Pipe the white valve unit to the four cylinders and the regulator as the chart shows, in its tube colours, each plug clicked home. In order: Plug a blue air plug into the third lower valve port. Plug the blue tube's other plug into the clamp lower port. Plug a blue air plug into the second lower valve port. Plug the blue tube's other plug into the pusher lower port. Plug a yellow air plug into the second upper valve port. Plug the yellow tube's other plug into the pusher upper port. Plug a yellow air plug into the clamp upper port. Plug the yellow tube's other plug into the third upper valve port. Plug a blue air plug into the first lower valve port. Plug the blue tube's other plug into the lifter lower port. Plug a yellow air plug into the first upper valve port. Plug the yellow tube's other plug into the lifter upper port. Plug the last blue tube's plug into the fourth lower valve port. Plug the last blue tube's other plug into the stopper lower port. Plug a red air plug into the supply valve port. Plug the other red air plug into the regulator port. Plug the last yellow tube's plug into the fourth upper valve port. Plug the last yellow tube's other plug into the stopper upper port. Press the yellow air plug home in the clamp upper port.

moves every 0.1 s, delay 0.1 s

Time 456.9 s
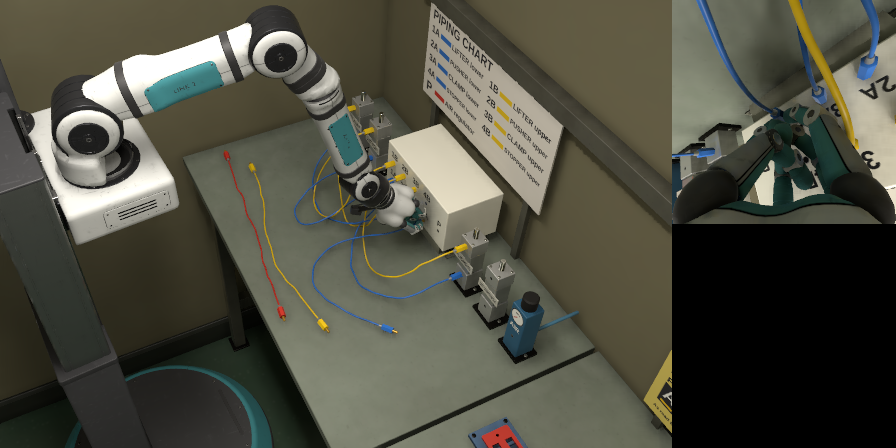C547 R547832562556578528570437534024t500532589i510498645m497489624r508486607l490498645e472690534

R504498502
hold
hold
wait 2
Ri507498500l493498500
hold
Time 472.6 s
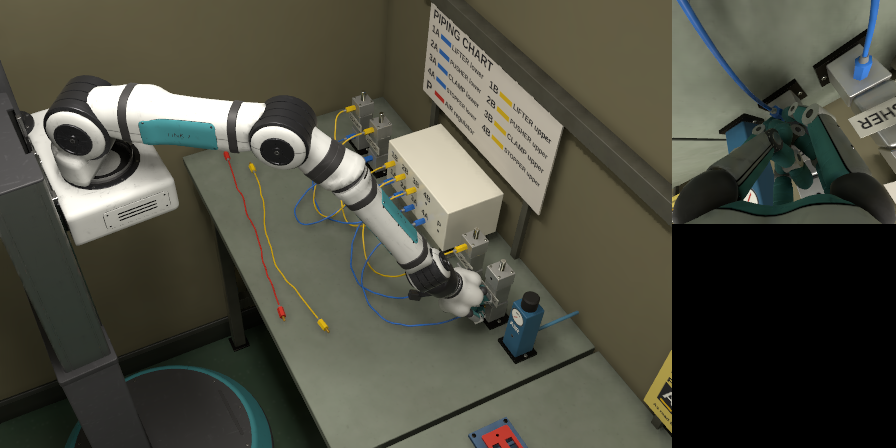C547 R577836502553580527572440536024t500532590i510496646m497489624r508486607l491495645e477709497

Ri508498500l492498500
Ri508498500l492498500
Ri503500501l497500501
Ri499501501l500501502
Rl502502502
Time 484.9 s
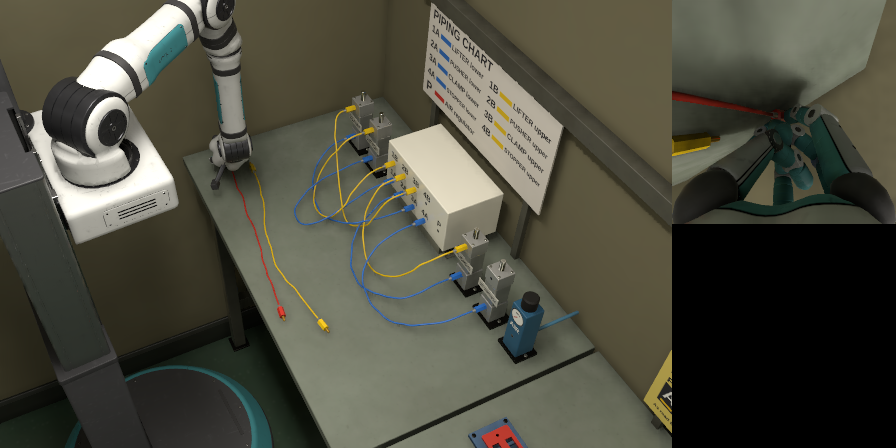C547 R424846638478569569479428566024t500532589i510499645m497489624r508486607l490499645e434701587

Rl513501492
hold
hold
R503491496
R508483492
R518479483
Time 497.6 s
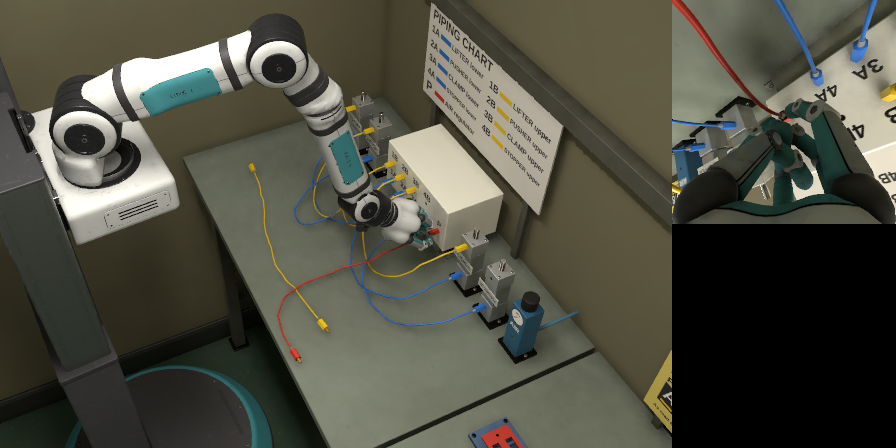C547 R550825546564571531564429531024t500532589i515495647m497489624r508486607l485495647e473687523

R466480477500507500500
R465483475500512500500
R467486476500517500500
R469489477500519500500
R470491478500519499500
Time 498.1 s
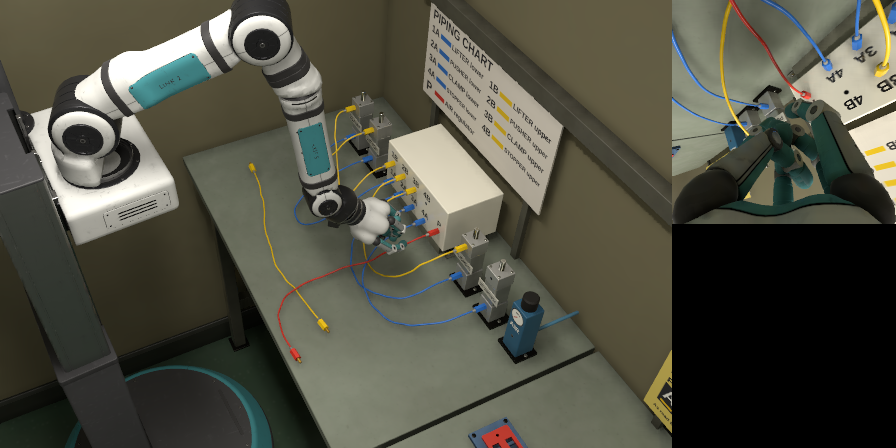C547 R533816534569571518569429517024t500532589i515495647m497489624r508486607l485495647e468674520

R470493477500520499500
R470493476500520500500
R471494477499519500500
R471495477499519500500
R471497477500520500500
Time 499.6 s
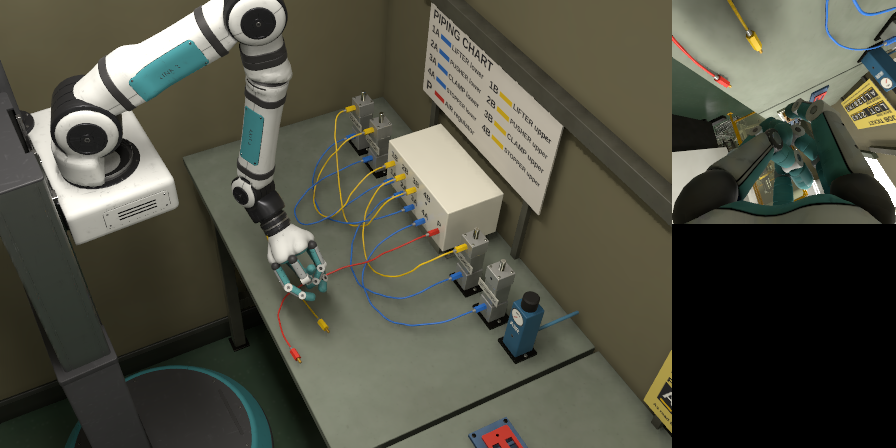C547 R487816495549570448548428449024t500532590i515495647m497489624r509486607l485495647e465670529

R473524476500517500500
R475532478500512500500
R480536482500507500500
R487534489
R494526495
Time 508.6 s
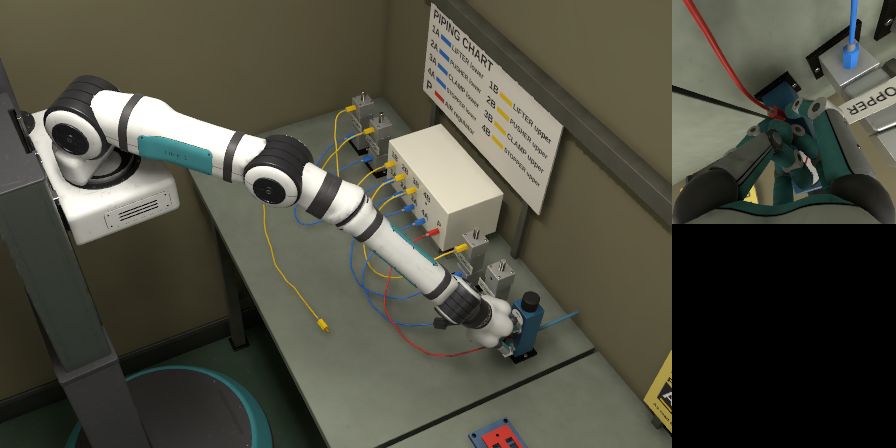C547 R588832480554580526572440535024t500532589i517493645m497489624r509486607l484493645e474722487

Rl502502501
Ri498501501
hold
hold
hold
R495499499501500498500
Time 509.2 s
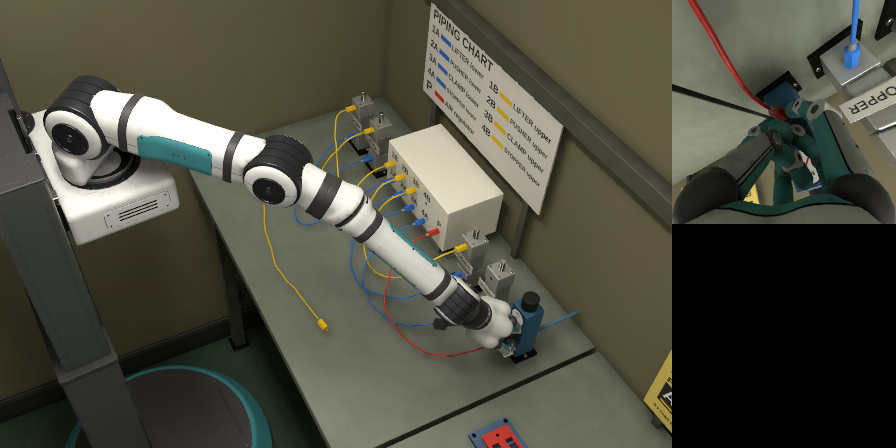C547 R588832480554580526572440535024t500532589i516494647m497489624r508486607l484495646e474722487

R490499497502500497500
R488499495502500496500
R489498496502500495500
R489500496502500495500
R490501496502500495500
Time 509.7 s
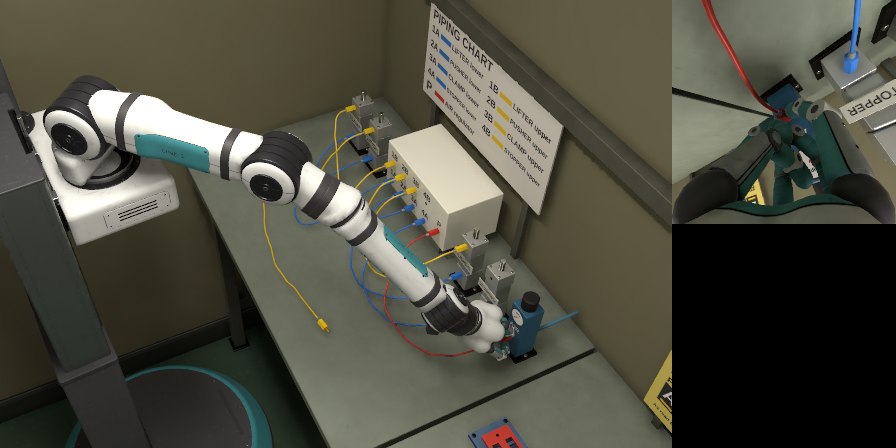C547 R584832478558576529568435533024t500532590i516495647m497489624r509486607l484495646e474718484

R492504497502500495500
R495506499502500496500
R497504500
hold
hold
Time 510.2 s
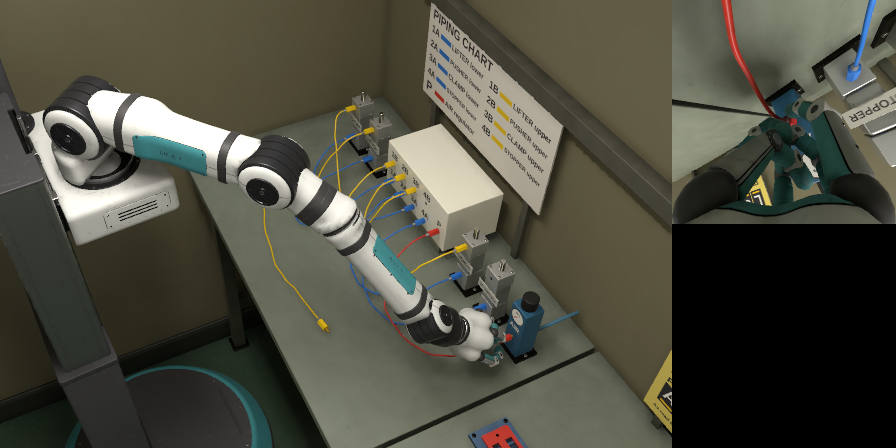C547 R582834477563571531564430531024t500532589i516495647m497489624r508486607l484495646e473718482

hold
Ri493503499l507503499
hold
Ri493503499l507503499
Ri496501500l505501500
Rl502500501
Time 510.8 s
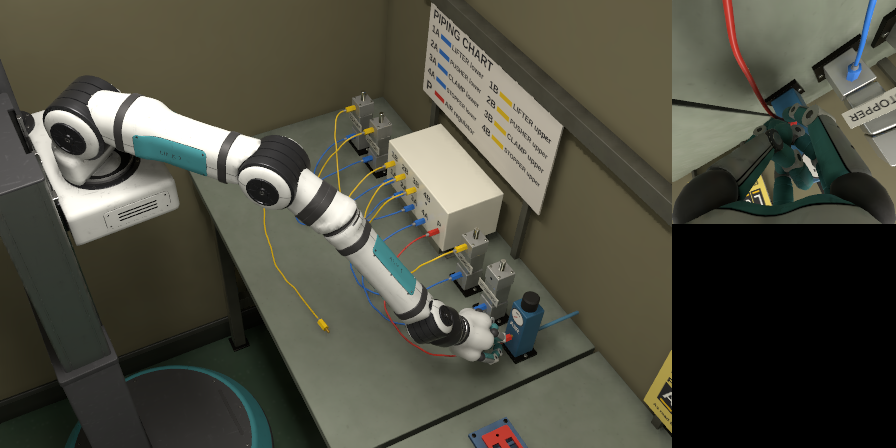C547 R582834477563571531564430531024t500532589i510497646m497489624r508486607l491497646e473718482

hold
hold
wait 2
R504499503
R508498505
R508498506l501501500
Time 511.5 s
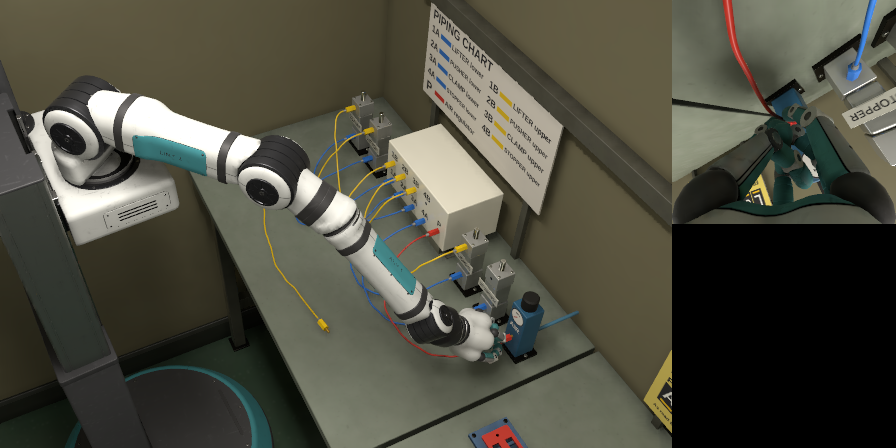C547 R582834477563571531564430531024t500532590i509496647m497489624r509486607l491497647e473719482

R508496506i497504499l501504500
R509497506i496509498l501508499
R510496507i495514496l502513498
R511496507i494515495l503514497
R511495507i492515493l504514496
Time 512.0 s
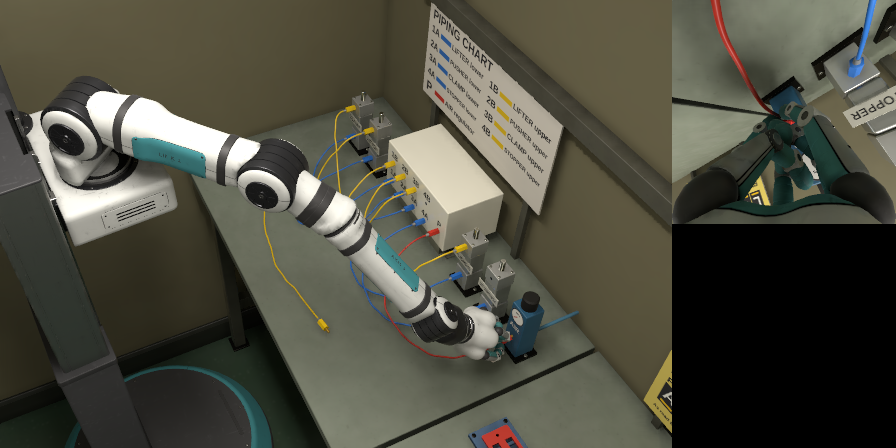C547 R584834477563572531565430531024t500532589i508492648m497489624r508486607l492493647e473721483

R509496507i491515492l504514495
R510494507
R506495505
R502497503
R502497503
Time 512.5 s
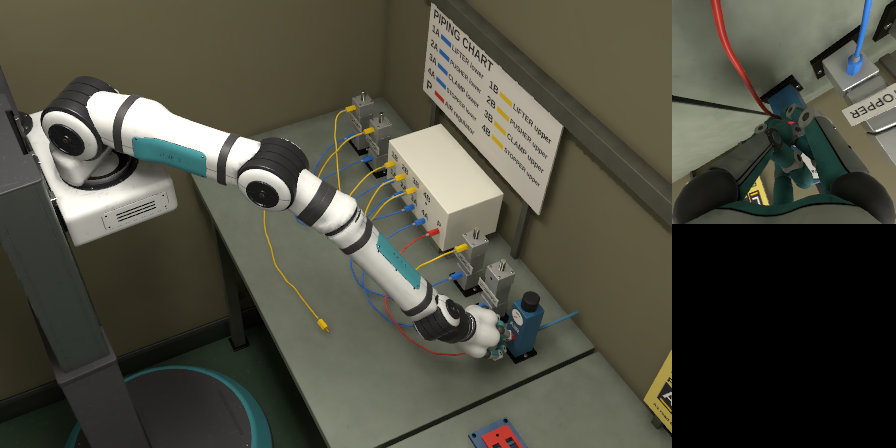C547 R584833478562572530565431531024t500532590i508496647m497489624r509486607l492496647e473720483

Ri499501499l501500500
R504495504i499499499l502498500
Ri499499499l502498500
Ri504499500l493497501
Ri508500501l492500501
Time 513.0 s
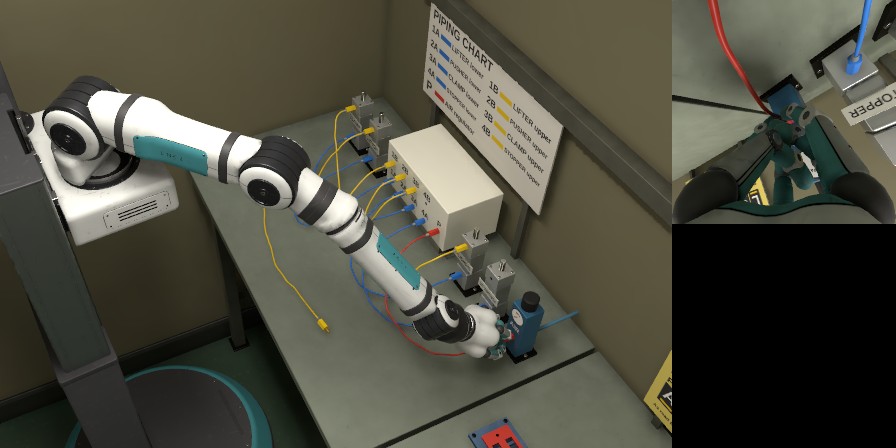C547 R584833478563571530564430531024t500532589i509494647m497489624r508486607l493494647e473720483

Ri509502501l491503501
Ri509504500l490506500
Ri501502500l490507500
Ri497500500l496503499
Ri496499500l502498500
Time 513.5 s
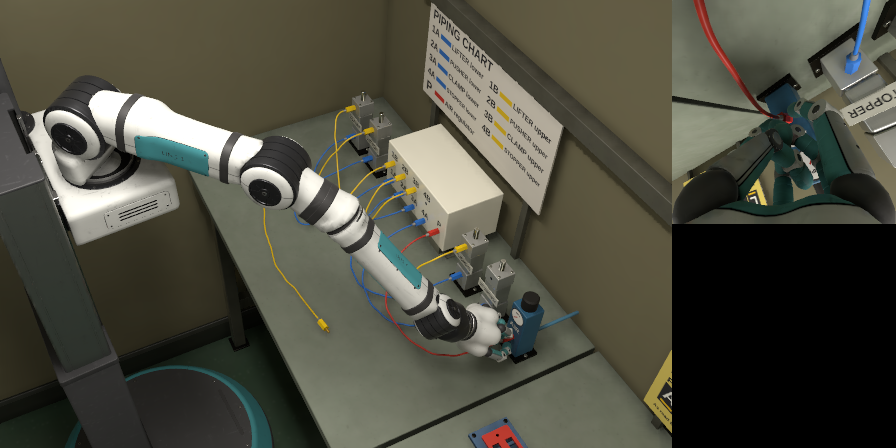C547 R585833479563571531564430531024t500532589i518496648m497489624r508486607l481498647e473720484

Ri498499499l505497500
hold
hold
R489494499
R478488500
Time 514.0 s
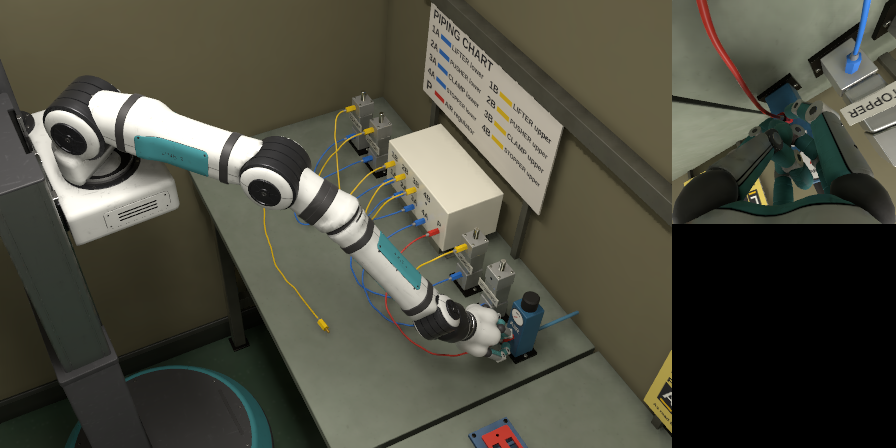C547 R585833478563571531564430531024t500532589i515495647m497489624r509486607l484496647e473720483

R467484506
R460484515500499500500
R457484523500497500500
R457485529500494500500
R458488532500491500500
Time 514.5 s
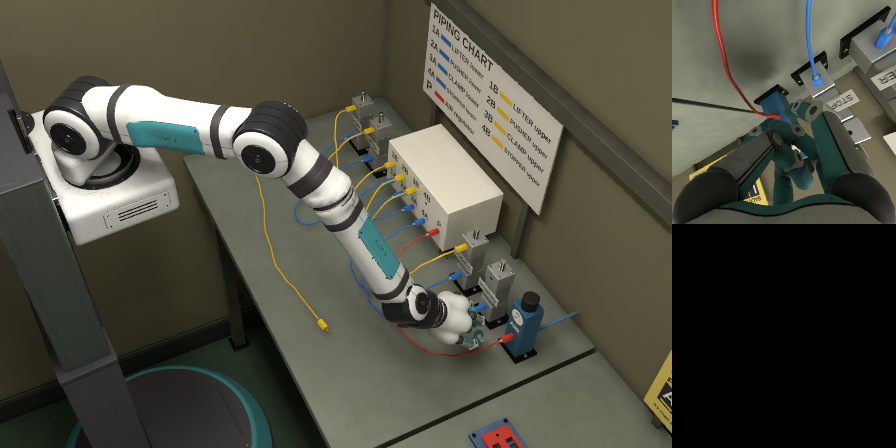C547 R568826483563571531563429532024t500532589i515495647m497489624r508486607l484496647e472699483

R459489534501489500500
R460490535501487500500
R460490536500485500500
R461492537500485501500
R462492538501485501500
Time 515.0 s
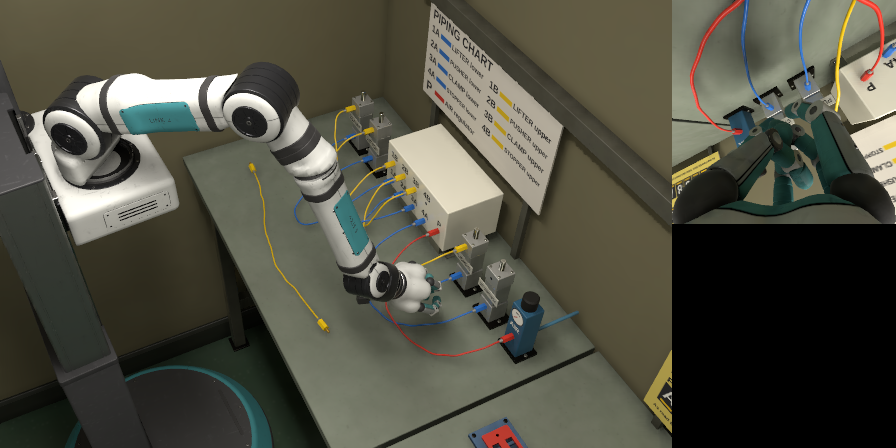C547 R547821501556571543555429544024t500532590i515495647m497489624r509486607l484496647e469684487

R462493539501484500500
R463493539501484500500
R464494539501485500500
R464495539501485500500
R464495540500485500500
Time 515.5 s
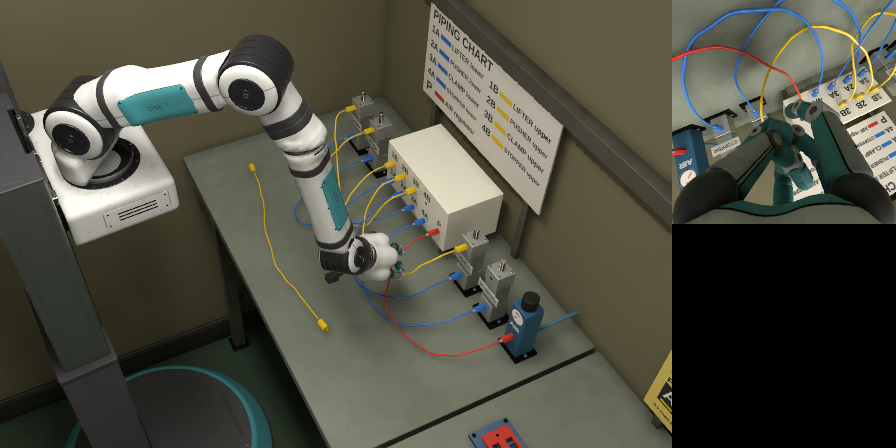C547 R527817521542570557542429557024t500532589i515495647m497489624r508486607l484496647e468677493

R464496539500485500500
R464496539501485500500
R465496540501485500500
R465497540500485501500
R465498540500485501500
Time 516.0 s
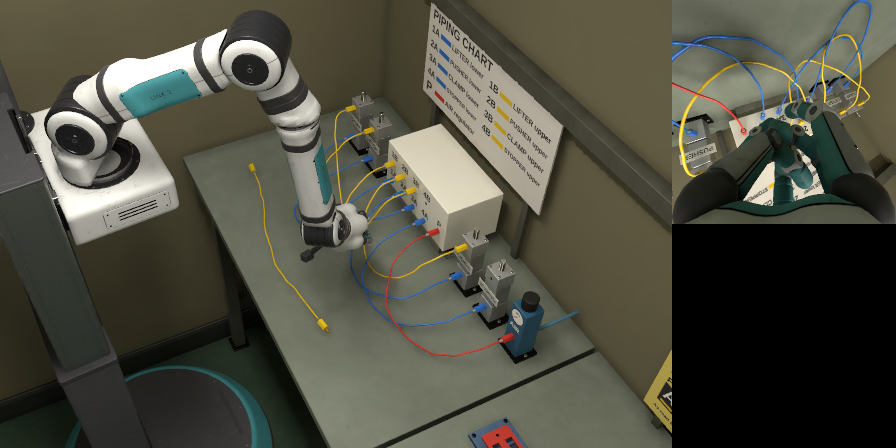C547 R508815543526570566525429566024t500532590i515495647m497489624r509486607l484496647e468672503

R466498540501485500500
R466499540501485500500
R466499540501485500500
R466500540501485500500
R466501540500485500500
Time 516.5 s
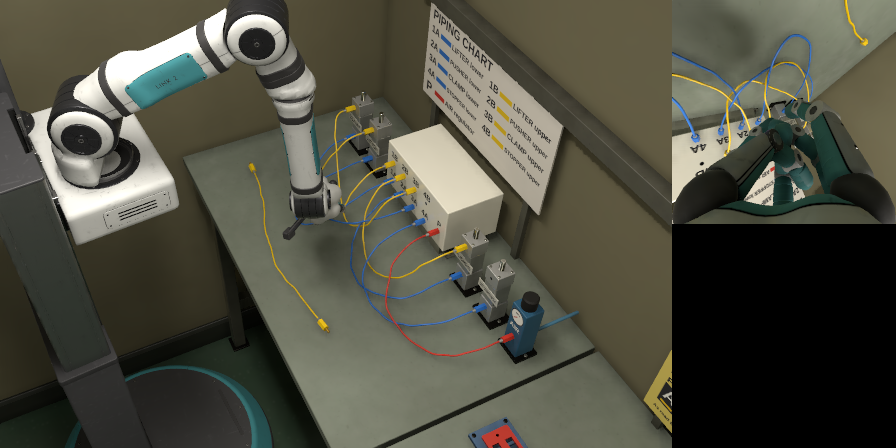C547 R490815564507570571506429570024t500532589i515495647m497489624r508486607l484496647e467671518

R466502540500486500500
R466503540501486500500
R466504540501486501500
R467505540500486500500
R468506540500486500500
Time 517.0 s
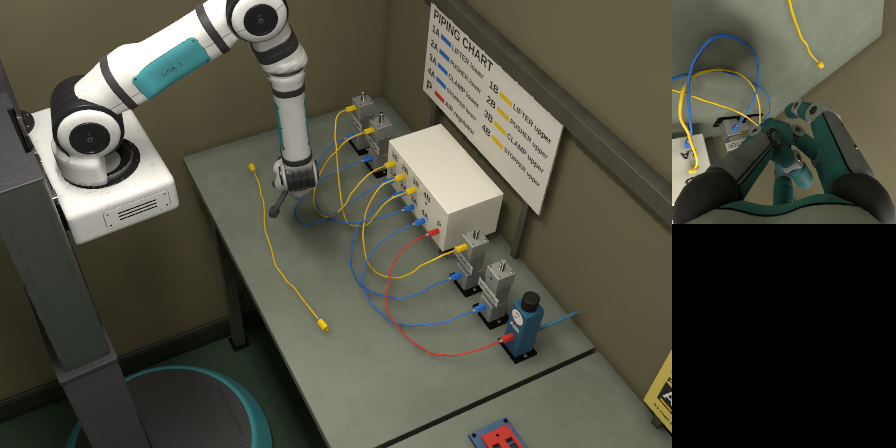C547 R471817586488570570488428569024t500532590i515495647m497489624r509486607l484496647e464672537

R467508540501488500500
R467511539501491500500
R468514538501495500500
R470518537500497500500
R473523532
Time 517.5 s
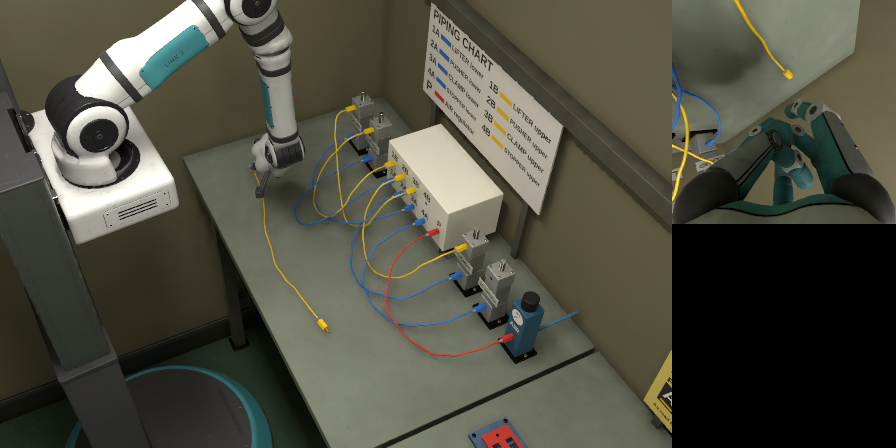C547 R454822608475570567475428565024t500532589i515495647m497489624r509486607l484496647e457678557

R478527526
R485527515
R492523507
R498513501
hold
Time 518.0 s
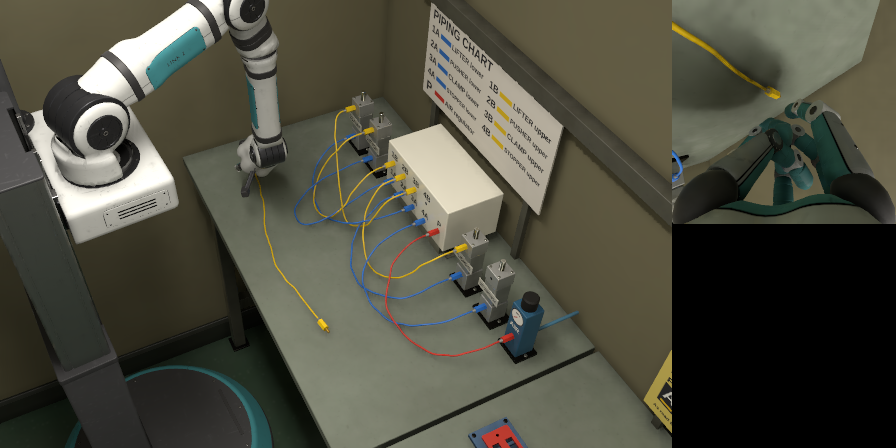C547 R443836620474570566475429565024t500532589i515495647m497489624r508486607l484496647e452691570

R500499498
hold
R499499499
hold
R500499498
R500499497
hold
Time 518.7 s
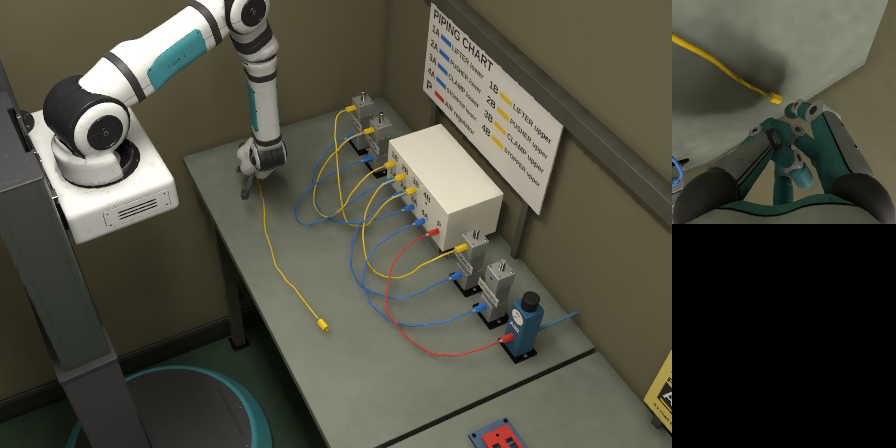C547 R444837620474570567475429565024t500532590i515495647m497489624r509486607l484496647e452692571

hold
hold
R499502506501501500500
R499506512
R498512513500501500500
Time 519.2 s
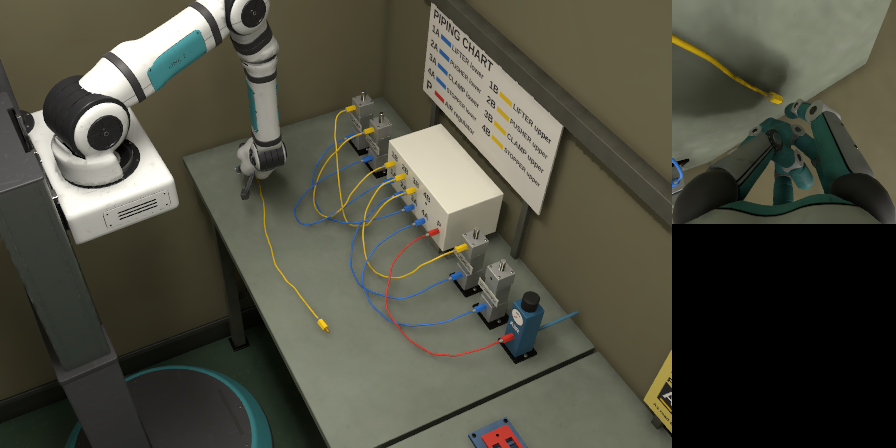C547 R443838622474570567475428565024t500532589i515495647m497489624r508486607l484496647e452693571

R498516510500501500500
R499516505
R500512501501501500500
R500505499
hold
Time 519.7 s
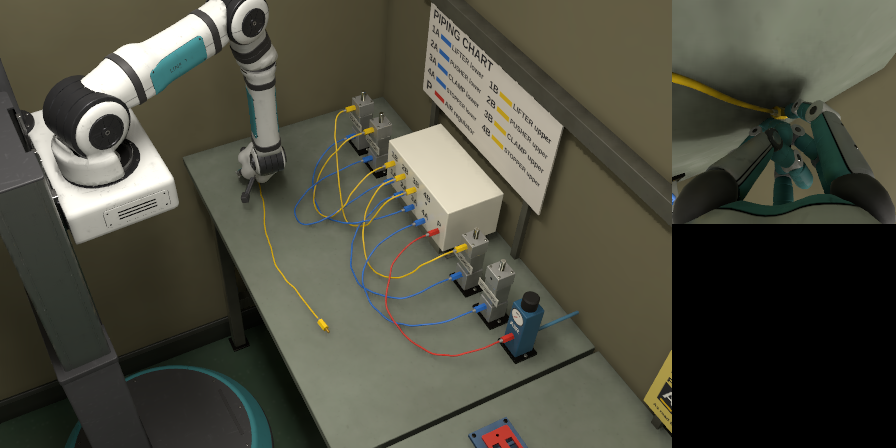C547 R443846626475569568476428565024t500532589i515495647m497489624r508486607l484496647e451700575

hold
R499499499
Ri491503498l508502499
Ri487505494l513503494
R500499499i486505493l514504493
Ri485504490l516504490
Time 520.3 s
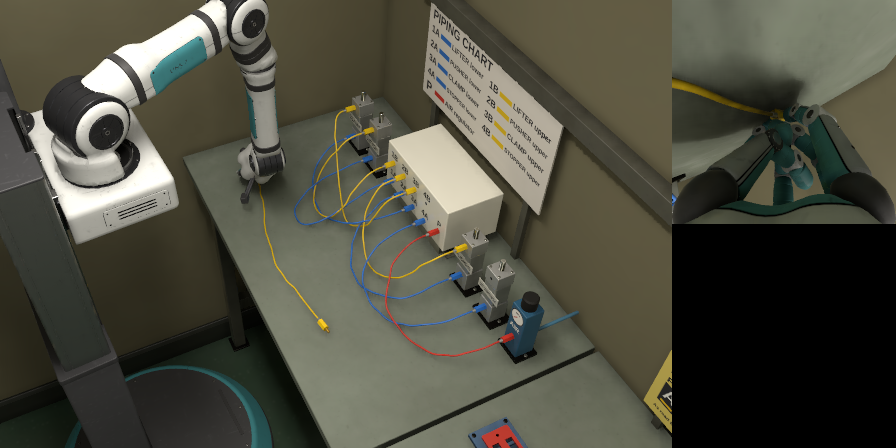C547 R443846626475569568476428565024t500532590i509498645m497489624r509486607l489498646e451701575

Ri484502490l516502490
Rl516501490
hold
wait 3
R503491496
R507482493
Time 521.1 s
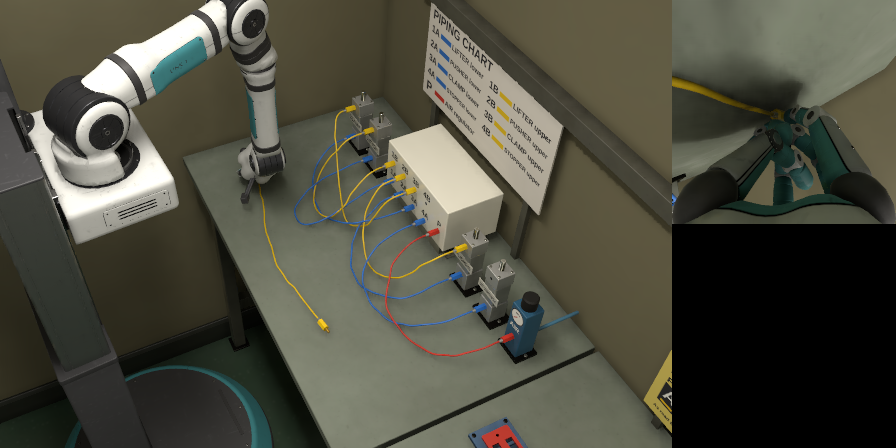C547 R443846626475569568476428565024t500532589i509499645m497489624r509486607l490499645e451701575

R515476485
R523475478500502500500
R530476472499507500500
R532478470499512500500
R531482471499515500500
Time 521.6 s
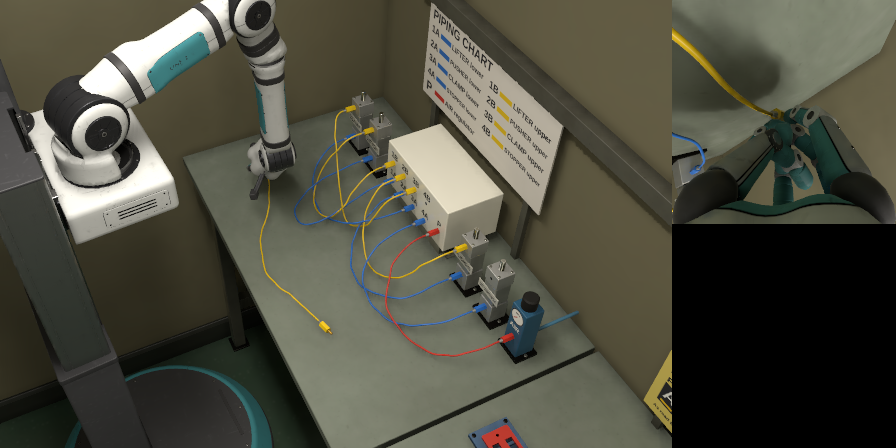C547 R453835617479570569479428566024t500532589i509499645m497489624r508486607l490499645e456690566

R529484473499517500500
R528486474499518500500
R529487474499519500500
R529487474499519500500
R529487474499519500500
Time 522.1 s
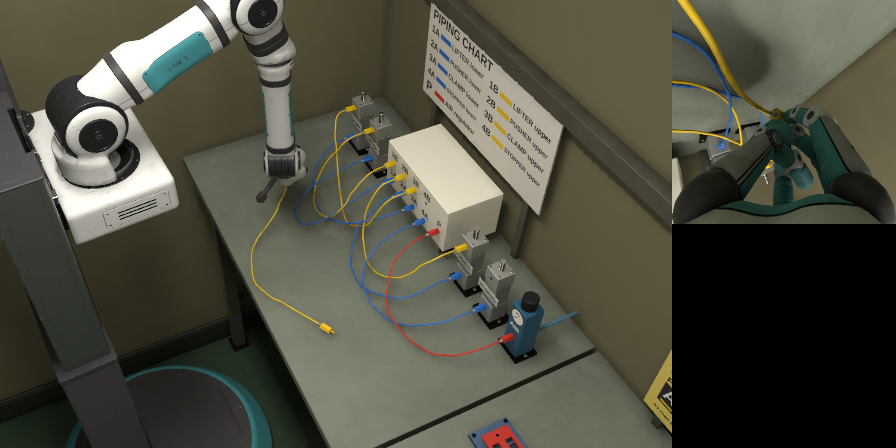C547 R470827603500571571501429571024t500532589i509499645m497489624r509486607l490499645e461681554

R529488474499518500500
R529489474499518500500
R529489474499519500500
R529489475499519500500
R530489475498519500500
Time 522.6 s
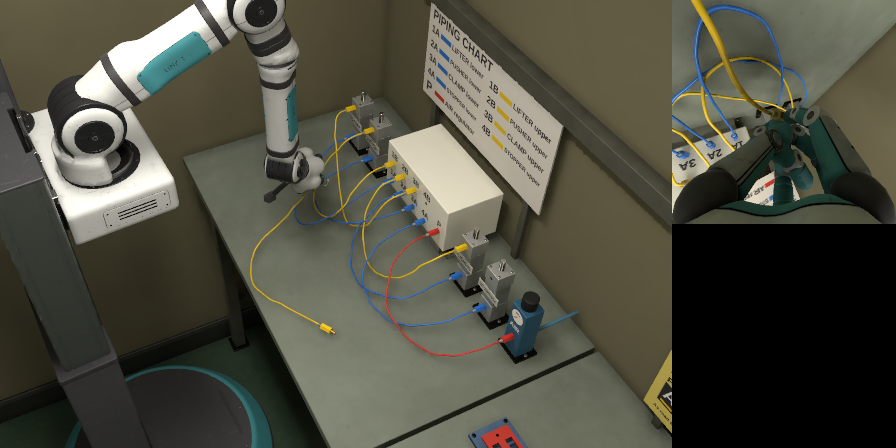C547 R486821590523572565525431567024t500532589i509499645m497489624r508486607l490499645e462674544

R530490475498519500500
R531490475499519500500
R531490476499518501500
R531490476499518501500
R531490477499519500500
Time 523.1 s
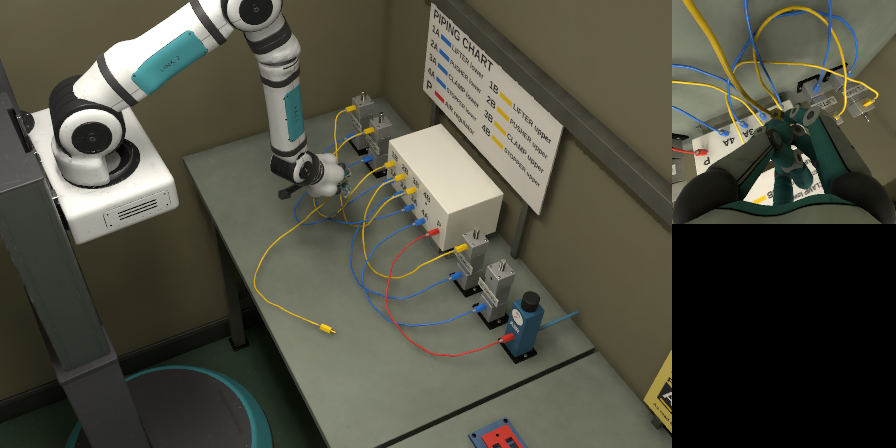C547 R503816577543574552548432556024t500532590i509499645m497489624r509486607l490499645e461669538

R531491477499519500500
R533491477499518501500
R537491476499517501500
R540492476499515500500
R541493478499510500500
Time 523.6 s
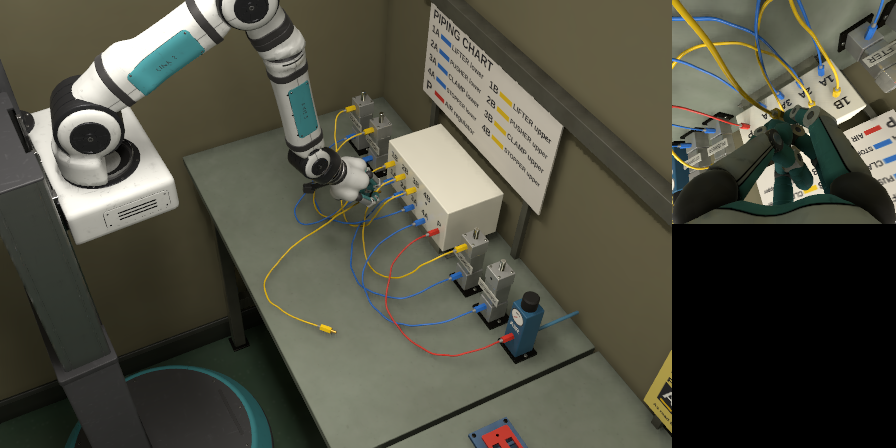C547 R522811564556575535565434539024t500532589i509499645m497489624r508486607l490499645e461666534

R539494482500505500500
R533497489500502500500
R525499496
R513500499
hold
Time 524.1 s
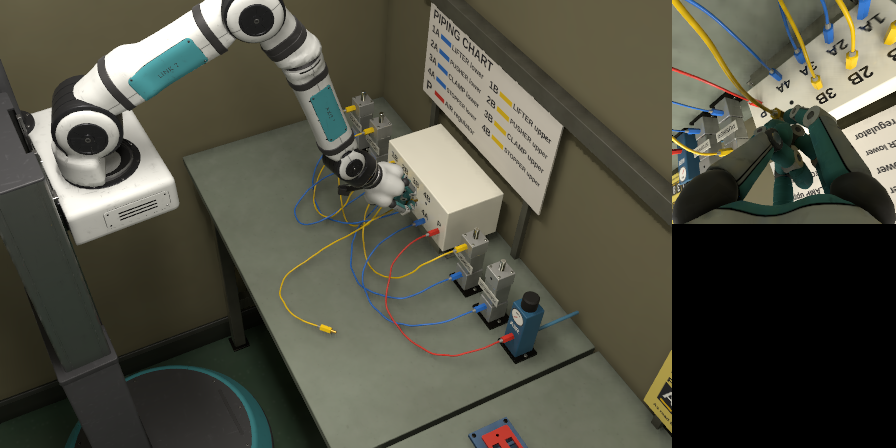C547 R541810557559576529568434532024t500532590i509499645m497489624r509486607l490499645e464669529

hold
hold
hold
R501505504499499501500
R502511507499497501500
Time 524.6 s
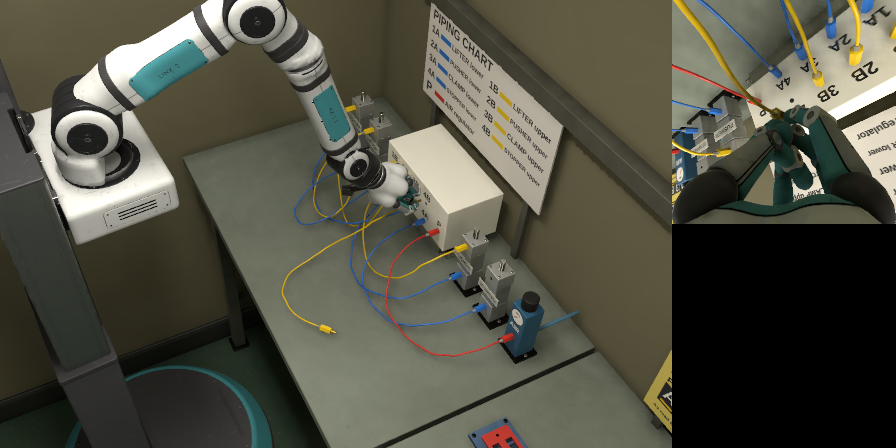C547 R542810557559575529568434533024t500532589i509499645m497489624r508486607l490499645e464669529

R504515509499497501500
R504515508499498502500
R505510506
R506505504500499500500
R506501502
